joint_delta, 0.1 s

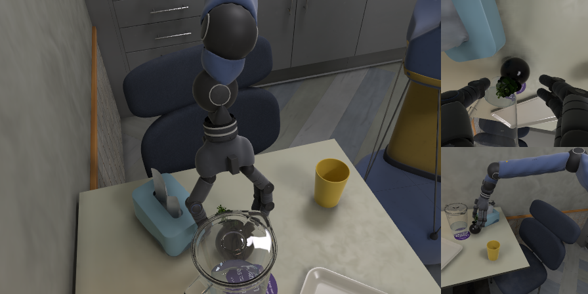R joints -61 135 52 87 -54 22 -9, 929 -361 104, 23 23 -95, -81 58 -5, 97, tips 0 -61 177, 15 59 178, -15 59 178. Torso joints 494. Camera 1302 -130 716, -60 -40 -69, -52 86 -5

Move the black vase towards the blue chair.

R512493477514537499490501t500499500i500500500m500500500 T498
